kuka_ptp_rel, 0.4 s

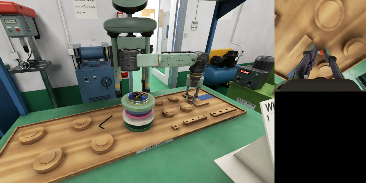R joints 9 104 -87 109 104 -88 128, 545 342 29, 0 0 -100, -47 -88 0, 27. Torso joints 618. Base. Camera 1175 -23 418, -89 6 -45, 7 100 -1

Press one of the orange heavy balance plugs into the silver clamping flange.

PTP_REL {A1 0.25, A2 1.88, A3 2.07, A4 -0.95, A5 2.48, A6 -1.50, A7 -4.31}
